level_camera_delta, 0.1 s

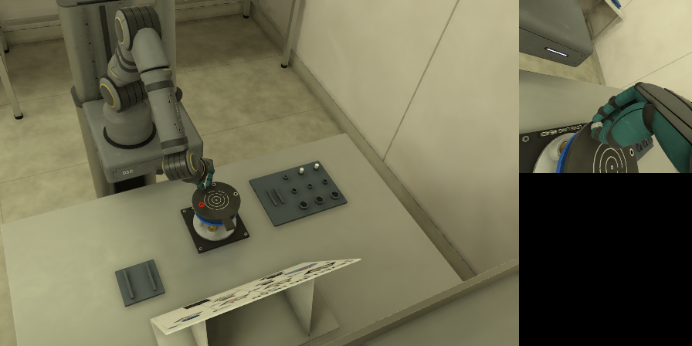R -36 961 792, 9 100 1, 41 -4 91, 3, tips 12 30 104, 20 46 105, 5 45 105. Base. Camera 1085, 9 75 66, 99 -12 0

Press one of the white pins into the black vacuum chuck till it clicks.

R501498500505500503497t501511496i499494498m500496498 B500500500
